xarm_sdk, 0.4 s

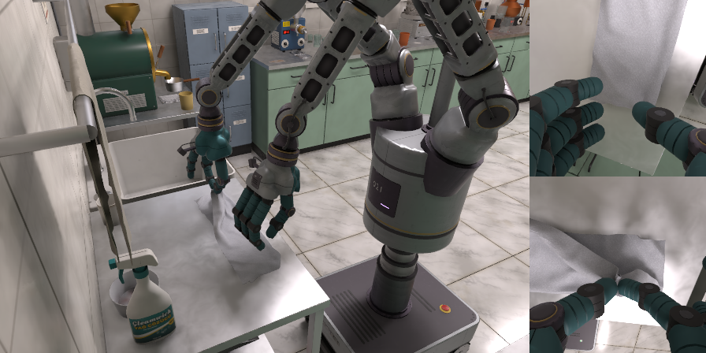R 711 -262 962, 0 -4 -100, 18 -98 3, 0, tips 0 -15 232, 37 124 232, 0 12 235, -37 124 232. L 678 72 981, 24 0 -97, -95 -21 -24, 39, tips 0 35 232, 37 -32 234, 0 -32 235, -37 -32 234. Camera 1034 856 1695, -36 -78 -52, -91 42 0
right.set_servo_cartesian([711.2, -261.9, 962.4, 178.0, 0.3, 10.3])
right.set_gripper_position(0)
right.move_thumb(0.0, -15.1, 232.1)
right.move_index(36.8, 123.9, 232.1)
right.move_middle(0.0, 12.1, 235.1)
right.move_ring(-36.8, 124.1, 232.4)
left.set_servo_cartesian([677.5, 71.5, 981.4, -166.1, -2.8, -78.1])
left.set_gripper_position(164)
left.move_thumb(0.0, 34.9, 231.7)
left.move_index(36.8, -31.9, 234.4)
left.move_middle(0.0, -32.2, 235.0)
left.move_ring(-36.8, -31.5, 234.1)

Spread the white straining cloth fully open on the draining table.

right.set_servo_cartesian([712.2, -262.7, 961.3, 178.0, 0.3, 10.3])
right.move_thumb(0.0, -5.2, 227.9)
right.move_index(36.9, 124.3, 231.9)
right.move_middle(0.0, -5.6, 227.5)
left.set_servo_cartesian([677.9, 69.8, 980.9, -166.1, -2.8, -78.1])
left.set_gripper_position(163)
left.move_thumb(0.0, 34.5, 231.6)
left.move_index(36.9, -31.9, 234.3)
left.move_ring(-36.9, -32.2, 234.0)
